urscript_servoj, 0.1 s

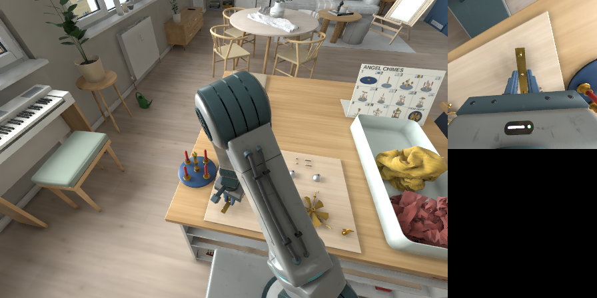R joints -48 40 -18 128 40 18 16, 384 207 45, 0 0 -100, 36 93 0, 18. Torso joints 613. Base. Head 10 48. Camera 2 164 783, 66 12 -74, 17 -99 0
servoj([-0.8433, 0.6912, -0.3165, 2.2340, 0.6995, 0.3160, 0.2864])
rq_move(214)
set_torso([0.613])
set_base([0.000, 0.000, 0.0000])
set_head([0.1733, 0.8386])

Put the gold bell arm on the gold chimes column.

servoj([-0.9361, 0.6068, -0.4268, 2.2314, 0.6180, 0.4225, 0.3591])
rq_move(255)
